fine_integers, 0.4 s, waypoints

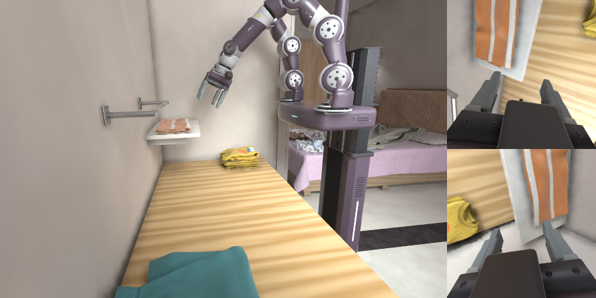R 495 -197 1142, 46 -1 -89, 89 0 46, 70. L 495 -14 1142, 44 -13 -89, -89 -1 -45, 70. Base. Camera 584 1007 1212, -13 -96 -26, -99 15 -3
49520,-19660,114209,19510,19486,4709,7015,49480,-1364,114229,-19847,20351,-6090,7019,0,0,0

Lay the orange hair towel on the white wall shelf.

46025,-19278,112954,19417,19350,4988,7015,45987,13,113010,-20240,20770,-5884,7020,4,-31,0
